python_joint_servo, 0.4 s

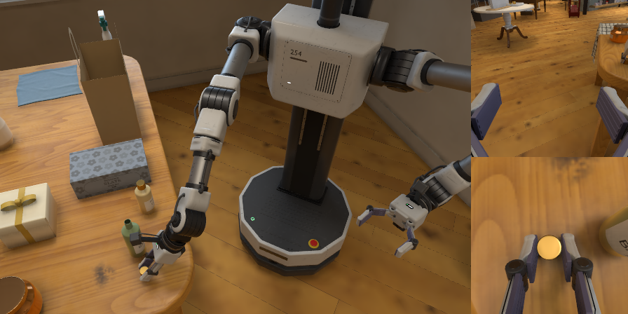R joints 92 -12 36 -48 -44 -89, 804 -209 22, 43 -44 -79, -73 -69 -1, 24. L joints 131 48 127 119 -63 -24, 567 307 214, 88 -46 -7, -47 -88 -7, 96. Torso joints 616. Camera 1113 210 919, -64 -31 -71, -44 90 1
right.servo_j([1.598, -0.210, 0.624, -0.837, -0.774, -1.555])
right.gripper.move(0.024)
left.servo_j([2.278, 0.843, 2.220, 2.081, -1.098, -0.414])
left.gripper.move(0.096)
torso.move(0.616)

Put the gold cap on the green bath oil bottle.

right.servo_j([1.826, -0.217, 0.884, -0.803, -0.721, -1.558])
right.gripper.move(0.000)
left.servo_j([2.279, 0.845, 2.221, 2.080, -1.097, -0.415])
